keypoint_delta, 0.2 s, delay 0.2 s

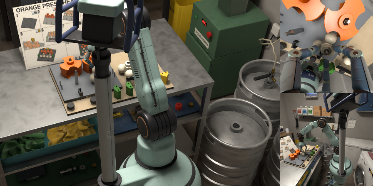R -129 1324 1583, 0 100 0, 92 0 39, 47, tips 0 -32 146, 27 16 146, -27 16 147. Base. Camera 1444, 3 69 73, 100 -4 0

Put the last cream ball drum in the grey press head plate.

R545473519495500503506500499t500499500i500500500m500500500
